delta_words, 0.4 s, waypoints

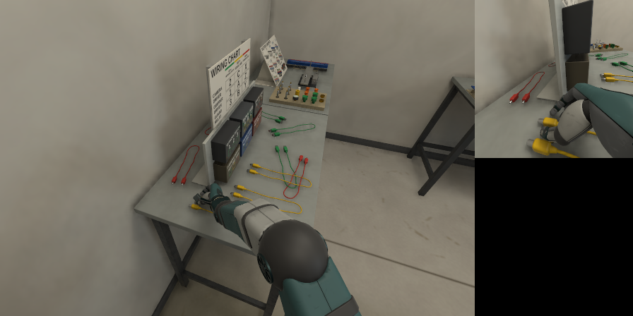R -145 688 552, -70 67 25, 34 0 94, 16, tips 15 25 124, 15 68 126, 6 44 74. Base. Head 46 41. Camera 710, 0 66 75, 100 0 0

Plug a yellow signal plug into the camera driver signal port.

R right 3 down 4 near 1t500500501i500500500m500500500 E500500
